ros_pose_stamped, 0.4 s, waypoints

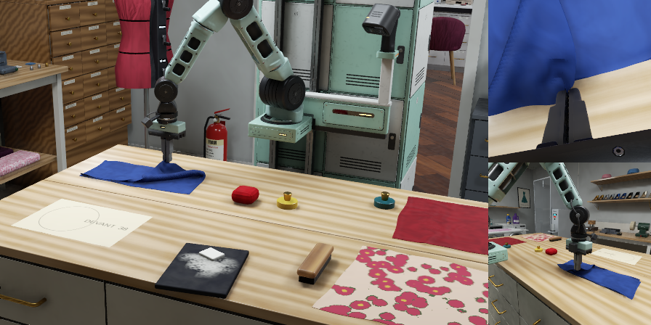R 527 -393 49, 0 0 -100, -7 -100 0, 2. Camera 2324 609 724, -88 -36 -32, -39 92 3
pose: {position: {x: 0.5267, y: -0.3933, z: 0.0492}, orientation: {x: -0.999, y: 0.036, z: 0.001, w: 0.002}}
gripper: {position: 0.0018}

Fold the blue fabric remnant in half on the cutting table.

pose: {position: {x: 0.5282, y: -0.3918, z: 0.0528}, orientation: {x: -0.998, y: 0.056, z: 0.000, w: -0.001}}
gripper: {position: 0.0001}
